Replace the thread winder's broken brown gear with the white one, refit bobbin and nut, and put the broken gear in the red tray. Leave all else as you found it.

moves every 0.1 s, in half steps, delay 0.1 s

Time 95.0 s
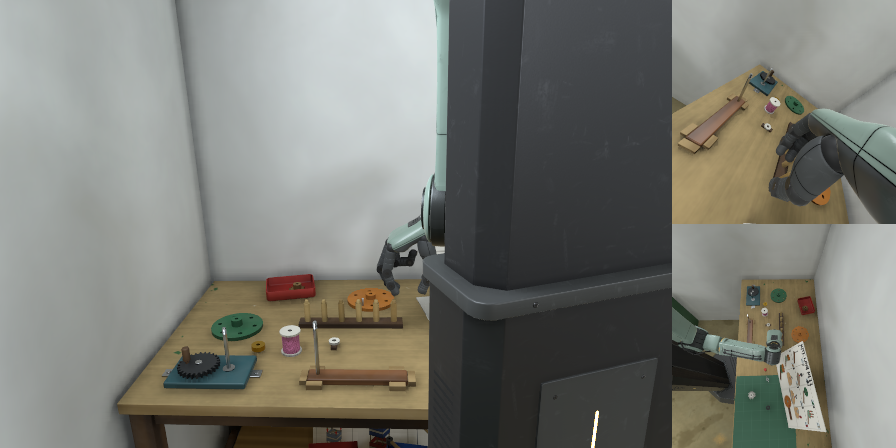C517 R536609487499600501401499517037t519528649i531584650m508584650r487548580e540545405

R581504445497522497500
R578504451497526497500
R577502455499530498500
R574502456499534498500
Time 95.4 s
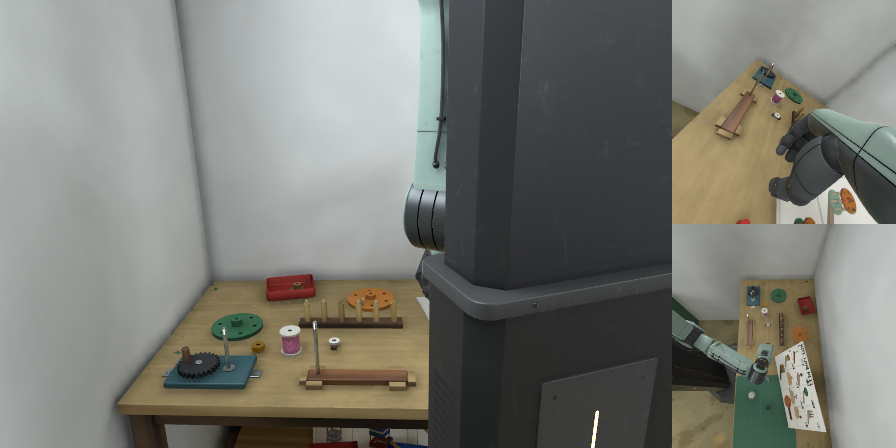C517 R556609473499600501406498535037t519528649i531584650m508584650r487548580e532544400

R574502458497538497500
R576502458497540497500
R578502459497542497500
R578502457497544497500
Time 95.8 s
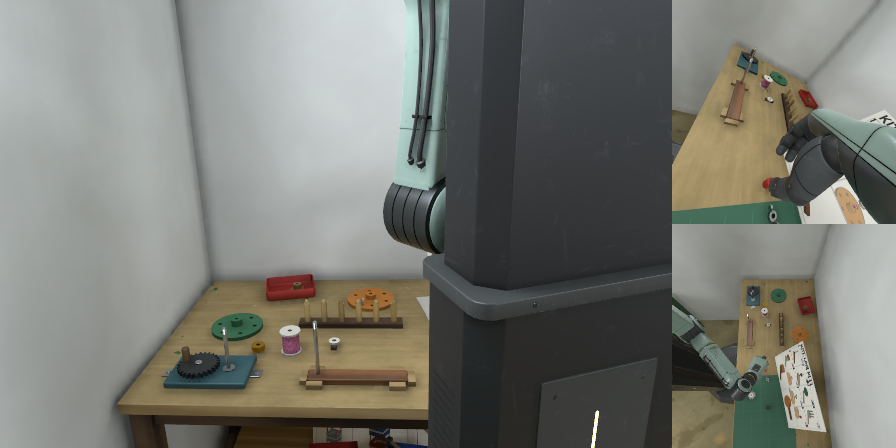C517 R572609463499600501420498560037t519528649i531584650m508584650r487548580e528544403

R580506456499546498500
R585514455499550498500
R582524456496548499500
R566542464496536499500
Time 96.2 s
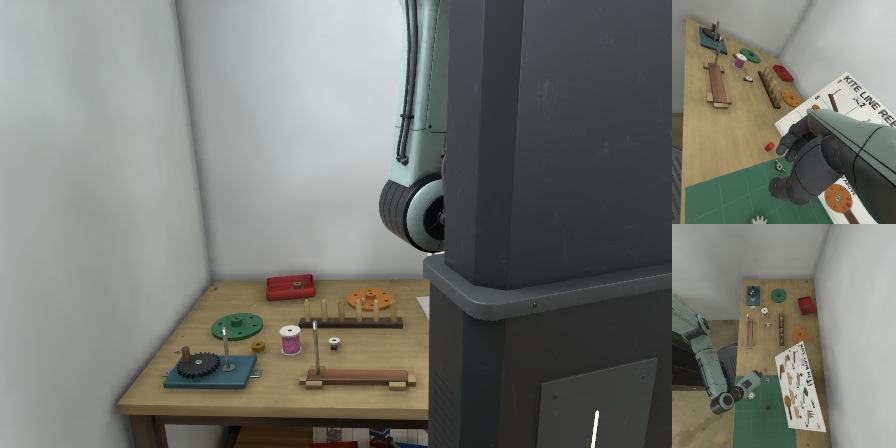C517 R587610455499600502443498582037t519528649i531584650m508584650r487548580e528544407

R546556475497524497500
R524554488499514498500
R509542496499506498500
R502524499
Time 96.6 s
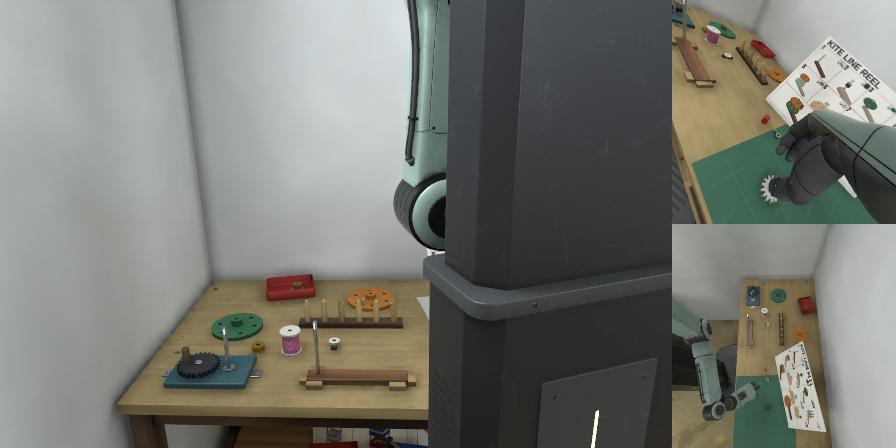C517 R598621449499600501461499592037t519528649i531584650m508584650r487548580e532545410

hold
hold
hold
hold
R516508502t501503500i500497500m500498500
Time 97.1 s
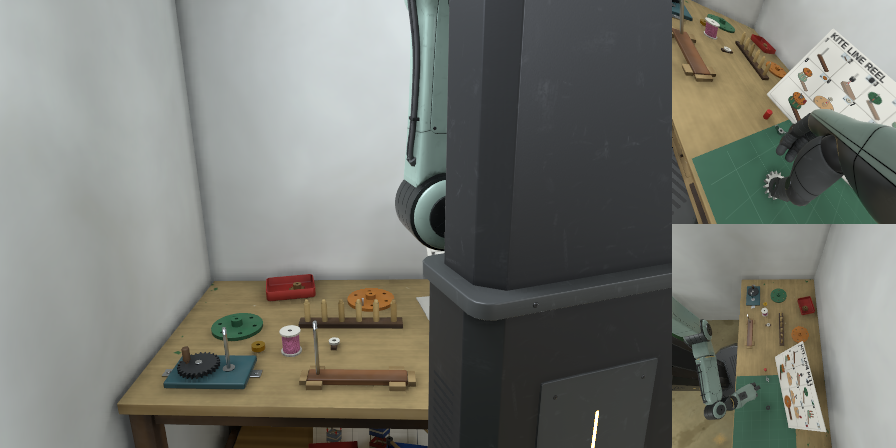C517 R598624449500600500461500592037t519528649i531584650m508584650r487548580e533545410

R530516504t501505499i500497499r500500499
R530526504t501502500i500498500m500499500r500500499
R520534501t500501500m500499500r499500500
R510532501r500500501
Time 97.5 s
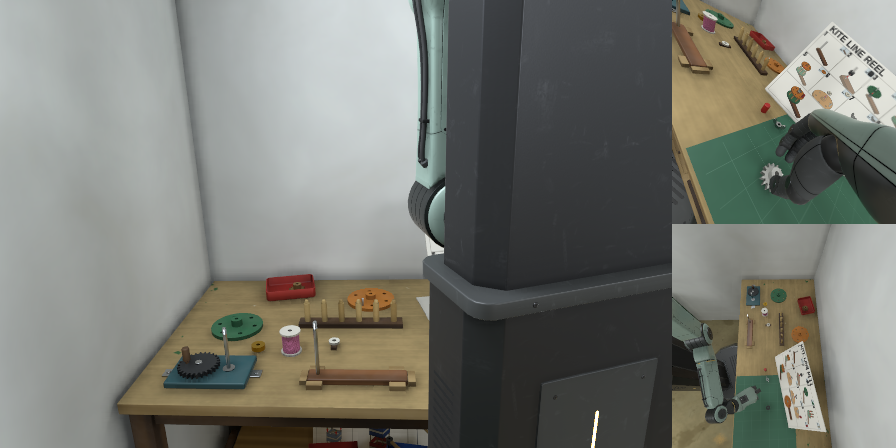C517 R603627449500600500461500592031t520532648i531581650m508582650r487548579e538545411

R502522501
R500512500
R498504499
hold
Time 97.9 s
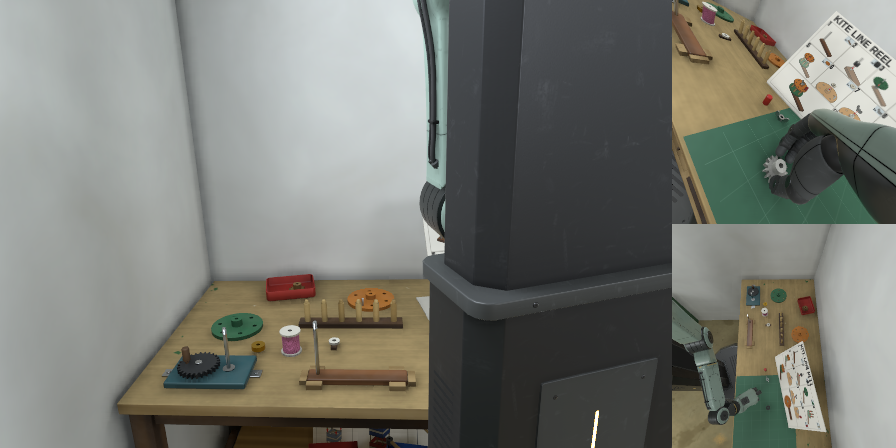C517 R604633449500600500461500592032t519531649i531581650m508581650r487548580e541545411

hold
Rt500504500i500496500m500497500
Rt500507500i500492500m500493500
Rt500510500i500489500m500490500
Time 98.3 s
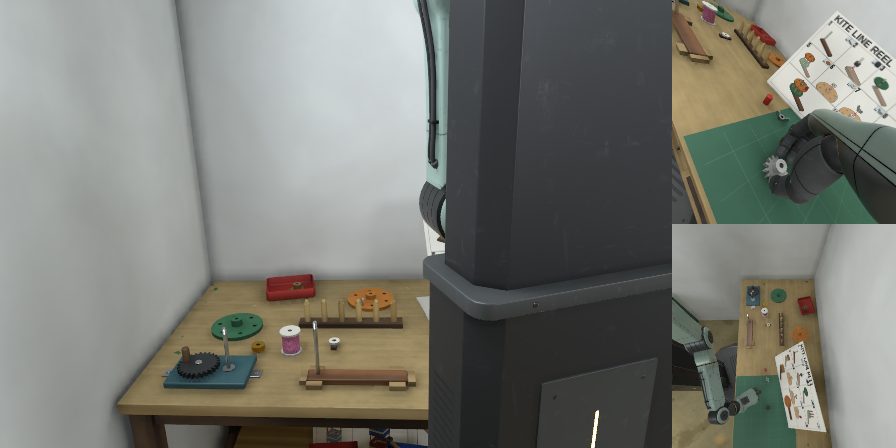C517 R604633449500600500461500592030t519532649i531581650m508581650r487548580e541545411

Rt500510500i500494500m500490500
Rt500504500i500494500m500495500
Rt500502499i499497499m500499499r500500499
Rt501506497i499495498m499497498r500500497
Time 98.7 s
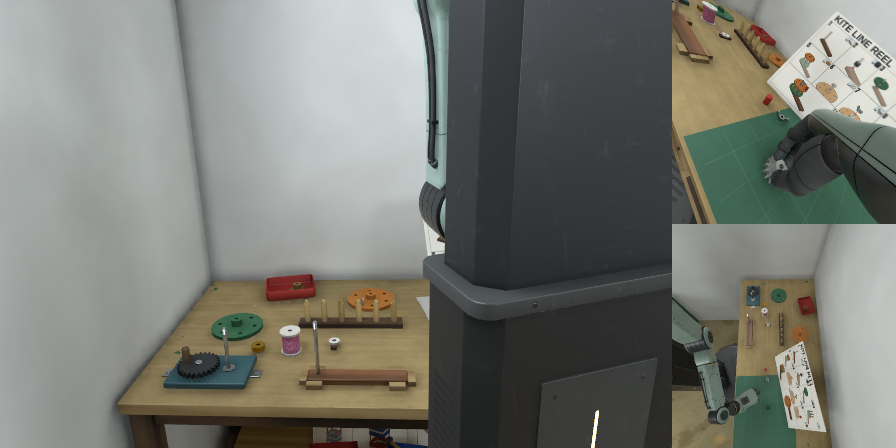C517 R604633449500600500461500592014t520539650i531572651m508572651r487548580e541545411

Rt501511496i499495497m499496497r500500496
R500490500i499495498
R500470500m500495498r500500496
R500452500i499495499
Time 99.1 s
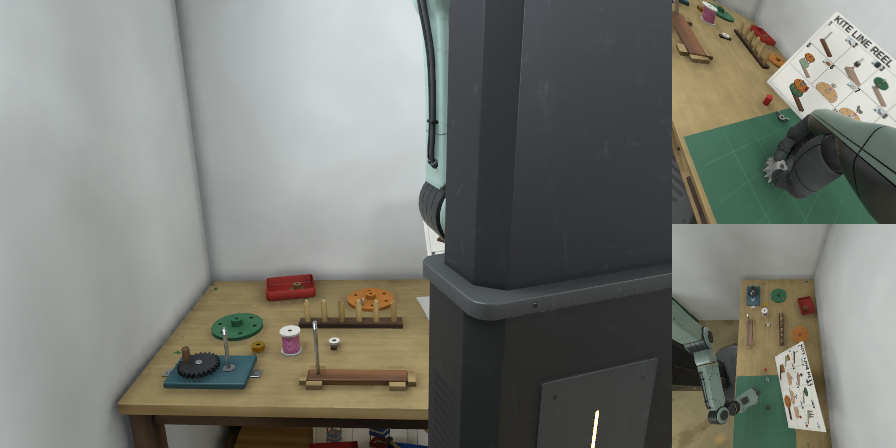C517 R604632449500600500461500592012t520540648i531571649m508572649r487548577e541545411

R500440500t500510497i499494498r500500497
R500452500t500511497r500501497
R500478500r500501497
Rr500501497
